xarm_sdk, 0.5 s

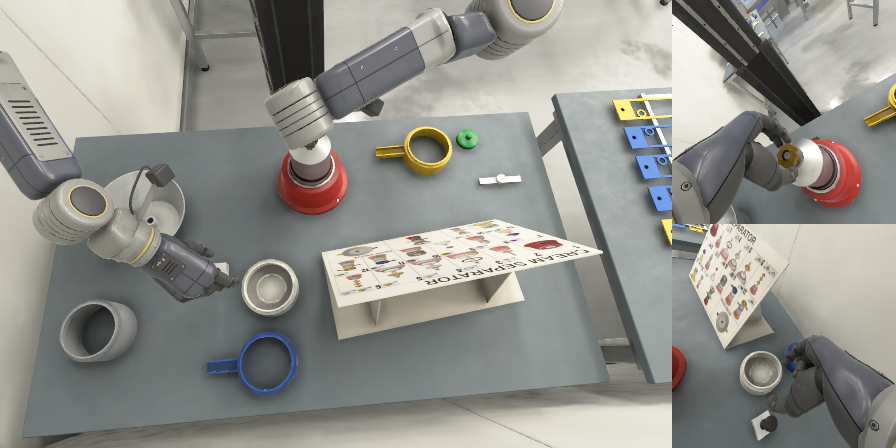R 463 -302 172, -13 24 -96, 90 44 -1, 34, tips 15 13 125, 15 81 126, 6 43 74, -10 40 66, -22 39 60. L 280 -77 216, 0 0 -100, 98 -18 0, 37, tips 15 -20 124, 24 -71 125, 6 -73 125, -10 -43 56, -22 -41 51. Base. Camera 655 -171 791, -30 13 -94, 34 94 2
right.set_servo_cartesian([463.4, -301.7, 171.8, -179.6, -16.0, 116.2])
right.set_gripper_position(302)
right.move_thumb(15.0, 12.8, 124.6)
right.move_index(15.2, 80.6, 125.8)
right.move_middle(6.5, 43.3, 73.7)
right.move_ring(-10.2, 40.4, 66.0)
right.move_little(-21.6, 38.8, 59.7)
left.set_servo_cartesian([279.9, -76.5, 215.8, -180.0, -0.1, 79.6])
left.set_gripper_position(326)
left.move_thumb(14.6, -20.2, 124.3)
left.move_index(24.0, -71.0, 125.2)
left.move_middle(5.7, -72.8, 125.3)
left.move_ring(-10.1, -42.7, 55.9)
left.move_little(-21.8, -41.3, 50.8)
base.move(0.0, 0.0, 0.0)

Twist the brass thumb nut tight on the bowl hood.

right.set_servo_cartesian([463.3, -300.9, 172.2, -179.6, -15.9, 116.2])
right.set_gripper_position(301)
right.move_thumb(15.1, 12.4, 124.5)
right.move_index(15.2, 80.8, 125.8)
right.move_middle(6.5, 43.6, 73.5)
right.move_ring(-10.2, 40.5, 66.5)
right.move_little(-21.4, 38.7, 59.8)
left.set_servo_cartesian([279.0, -76.3, 215.4, -180.1, 0.0, 140.7])
left.set_gripper_position(310)
left.move_thumb(15.2, -21.7, 124.0)
left.move_index(24.0, -71.5, 125.2)
left.move_middle(5.7, -73.3, 125.3)
left.move_ring(-10.7, -42.2, 56.2)
left.move_little(-21.1, -40.5, 51.7)
base.move(0.1, -0.1, 0.0)
